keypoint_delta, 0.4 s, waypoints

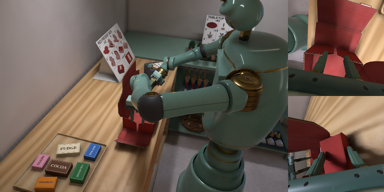R 51 715 1098, -61 63 -48, 19 70 69, 60. L 7 717 845, -2 100 2, -97 -2 26, 43. Base. Camera 1597, 3 56 83, 100 -5 0

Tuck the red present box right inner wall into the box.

R492493483505521506510513524 L500508500496501500505501498 B500500500
